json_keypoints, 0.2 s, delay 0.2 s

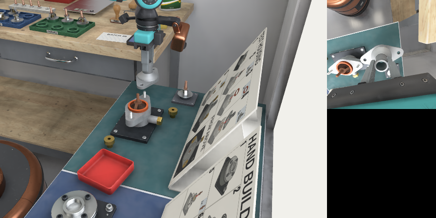R 576 431 120, 0 0 -100, -21 98 0, 31. Camera 1038 -320 569, -39 72 -57, 87 49 3
{"arm": {"points": [576.1, 431.2, 239.7, 581.6, 405.6, 119.8, 570.6, 455.8, 119.6]}}

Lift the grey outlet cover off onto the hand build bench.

{"arm": {"points": [573.3, 439.1, 175.0, 575.4, 429.5, 55.0, 571.1, 449.0, 55.0]}}
